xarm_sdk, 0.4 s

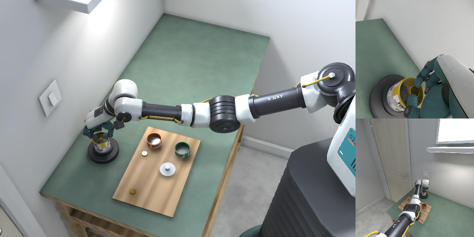R 656 -469 78, 0 0 -100, 97 -26 0, 6, tips 18 32 107, 18 61 109, 6 45 63, -10 43 56, -22 42 51. Base. Camera 661 352 1103, -21 -61 -76, -95 32 1
arm.set_servo_cartesian([655.8, -469.3, 78.0, -180.0, 0.1, 75.2])
arm.set_gripper_position(54)
arm.move_thumb(18.4, 31.6, 106.9)
arm.move_index(17.8, 60.7, 108.7)
arm.move_middle(6.5, 44.6, 62.7)
arm.move_ring(-10.2, 43.2, 56.0)
arm.move_little(-21.6, 42.1, 50.7)
base.move(0.0, 0.0, 0.0)

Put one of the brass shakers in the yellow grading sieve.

arm.set_servo_cartesian([655.8, -469.3, 78.2, -180.0, 0.1, 75.2])
arm.set_gripper_position(140)
arm.move_thumb(17.7, 24.0, 107.8)
arm.move_index(16.8, 68.3, 108.3)
arm.move_middle(6.5, 44.1, 65.2)
arm.move_ring(-10.3, 42.3, 57.4)
arm.move_little(-21.4, 41.1, 52.6)
